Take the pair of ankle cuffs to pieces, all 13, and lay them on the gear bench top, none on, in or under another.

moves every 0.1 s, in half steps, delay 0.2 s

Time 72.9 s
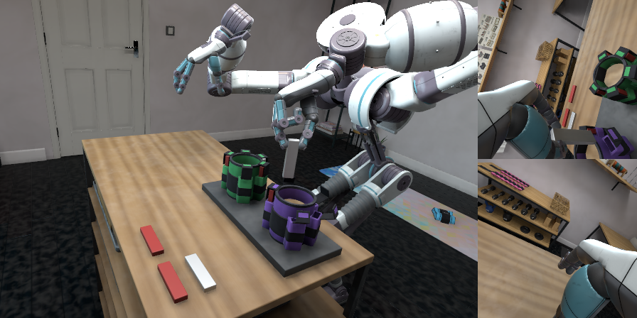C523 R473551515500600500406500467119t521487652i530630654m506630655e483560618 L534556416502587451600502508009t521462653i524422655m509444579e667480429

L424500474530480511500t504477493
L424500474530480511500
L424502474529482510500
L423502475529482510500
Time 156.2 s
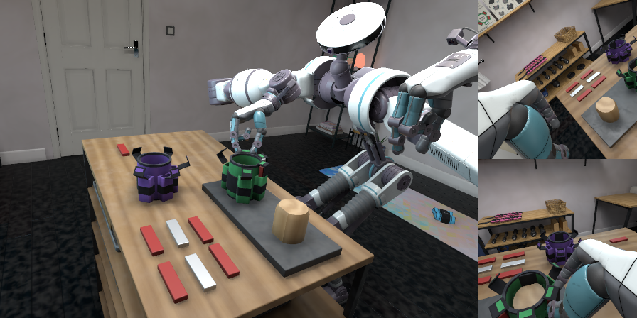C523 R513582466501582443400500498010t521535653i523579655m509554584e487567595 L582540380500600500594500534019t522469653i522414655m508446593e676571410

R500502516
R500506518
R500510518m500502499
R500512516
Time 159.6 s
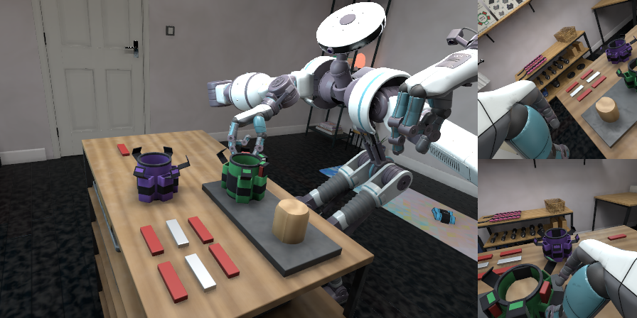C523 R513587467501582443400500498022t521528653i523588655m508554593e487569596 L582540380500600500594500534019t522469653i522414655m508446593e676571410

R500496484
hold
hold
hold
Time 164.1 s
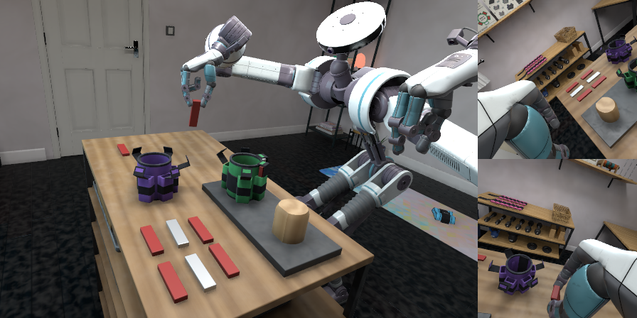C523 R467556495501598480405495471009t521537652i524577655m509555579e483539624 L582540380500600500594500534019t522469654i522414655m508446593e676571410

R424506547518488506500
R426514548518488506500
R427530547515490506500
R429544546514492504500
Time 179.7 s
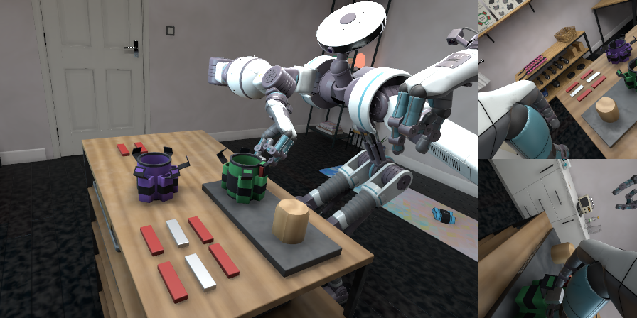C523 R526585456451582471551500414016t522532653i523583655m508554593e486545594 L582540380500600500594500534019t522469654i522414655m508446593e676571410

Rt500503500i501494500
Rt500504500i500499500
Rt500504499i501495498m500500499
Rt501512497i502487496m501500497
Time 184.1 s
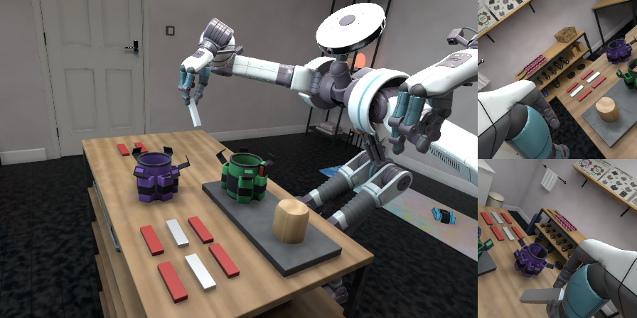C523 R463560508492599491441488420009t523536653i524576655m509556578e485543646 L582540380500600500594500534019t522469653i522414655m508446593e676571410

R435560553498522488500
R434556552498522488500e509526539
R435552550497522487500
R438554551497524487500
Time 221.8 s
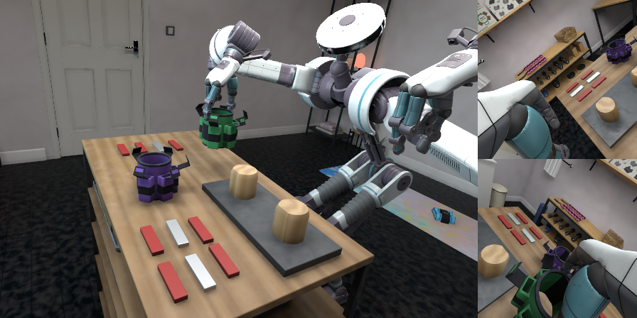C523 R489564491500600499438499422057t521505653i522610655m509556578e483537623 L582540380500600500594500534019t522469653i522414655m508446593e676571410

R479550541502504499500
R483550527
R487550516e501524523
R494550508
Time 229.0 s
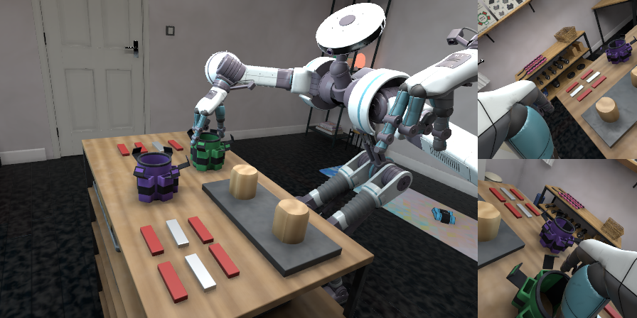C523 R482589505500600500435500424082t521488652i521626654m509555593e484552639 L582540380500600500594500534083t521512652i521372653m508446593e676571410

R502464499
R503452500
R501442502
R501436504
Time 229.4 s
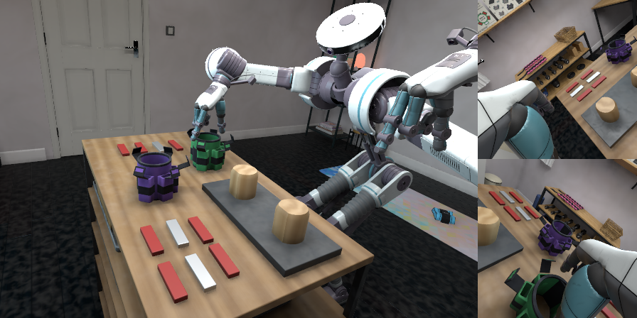C523 R482582504500600500435500424082t521488652i521626654m509555593e484547638 L582540380500600500594500534083t521512652i521372653m508446593e676571410

R503434513500502500500e504460505
R507436528
R509438542500504500500
R510446554502504499500
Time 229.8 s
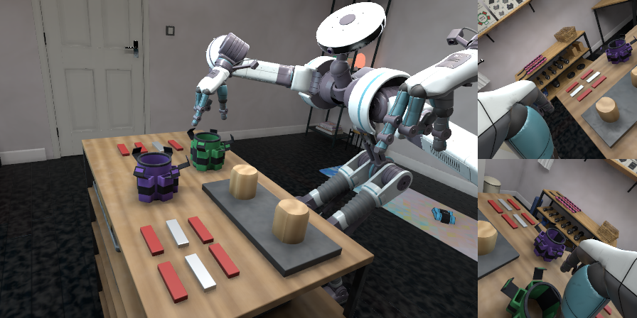C523 R483571506500600500435500424082t521488652i521626654m509555593e484542638 L582540380500600500594500534083t521512652i521372653m508446593e676571410

R510450559502504499500
R512450562500506500500
R514450564500506500500e516470551
R515450563502504499500
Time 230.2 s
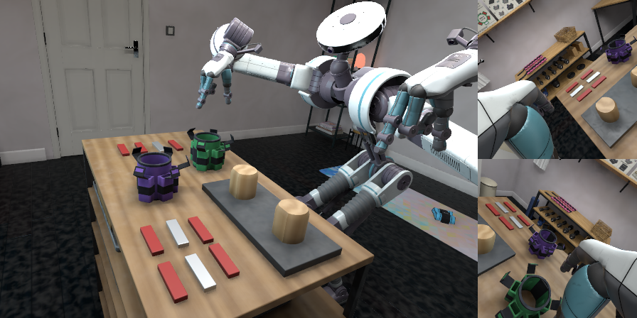C523 R485559517500600500432500426082t521488652i521626654m509555593e486537646 L582540380500600500594500534083t521512652i521372653m508446593e676571410

R513454560502504499500
R510462554502504499500
R507468543502504499500
R505476532
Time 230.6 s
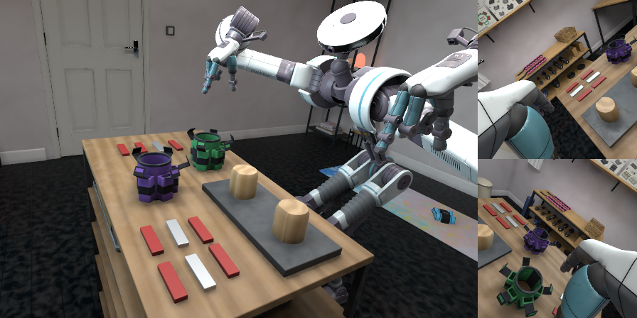C523 R488549531500600499430499429082t521488652i521626654m509555593e490531659 L582540380500600500594500534083t521512652i521372653m508446593e676571410

R504484520
R502494509
hold
hold
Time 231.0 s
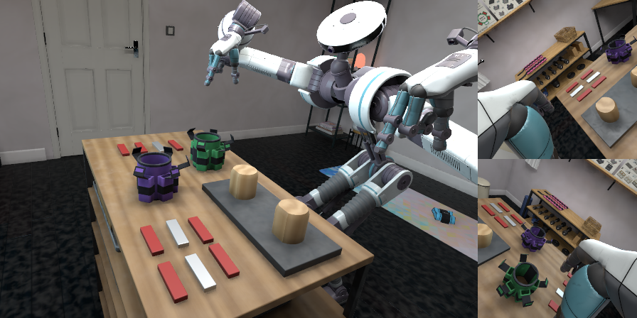C523 R489545536500600500429500430082t521488652i521626654m509555593e492530663 L582540380500600500594500534083t521512652i521372653m508446593e676571410

R500500500
hold
hold
hold
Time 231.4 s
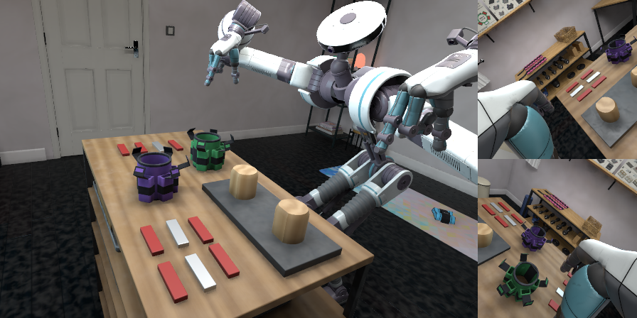C523 R489545536500600500429500430082t521488652i521626654m509555593e492530663 L582540380500600500594500534083t521512652i521372653m508446593e676570410

hold
hold
hold
hold
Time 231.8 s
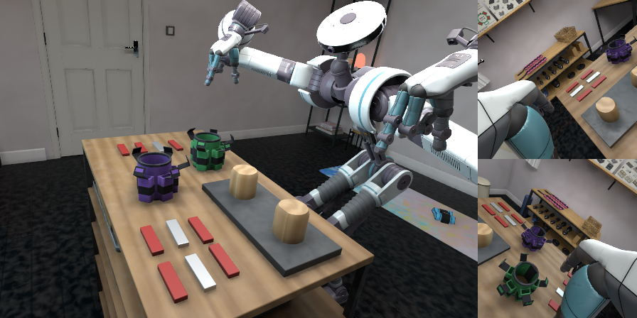C523 R489545536500600500429500430082t521488652i521626654m509555593e492530663 L582540380500600500594500534083t521512652i521372653m508446593e676570410

hold
hold
hold
hold
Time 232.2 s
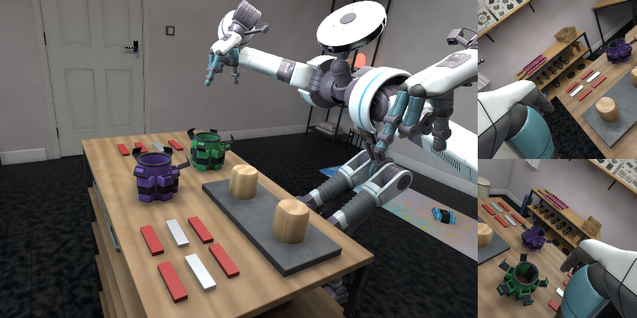C523 R489545536500600500429500430082t521488652i521626654m509555593e492530663 L582540380500600500594500534083t521512652i521372653m508446593e676570410

done
